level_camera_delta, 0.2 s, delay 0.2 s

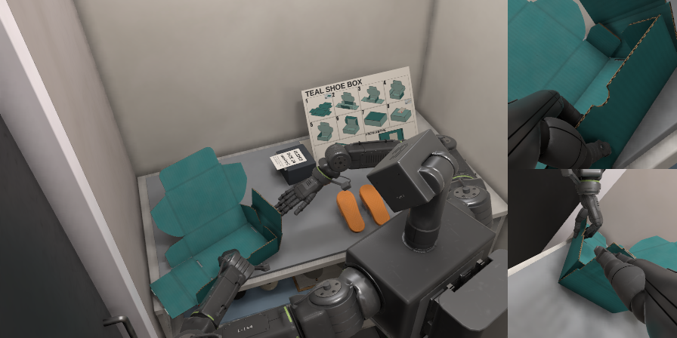R 59 1086 1000, -14 99 -5, -92 -15 -37, 25, tips 47 87 63, 22 121 81, 4 128 87, -15 122 82, -33 103 72. L -154 1152 836, -3 99 11, 29 11 -95, 0, tips 18 -34 104, 17 -43 106, 3 -39 104, -10 -36 100, -23 -39 92. Base. Camera 1203, -6 67 74, 100 9 0

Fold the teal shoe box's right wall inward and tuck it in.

R499501501500500500501i500500500m500504493r500500500l500500499 L496506504494500498500t499468481i498522489m501507496r500501499l500499500 B500500500
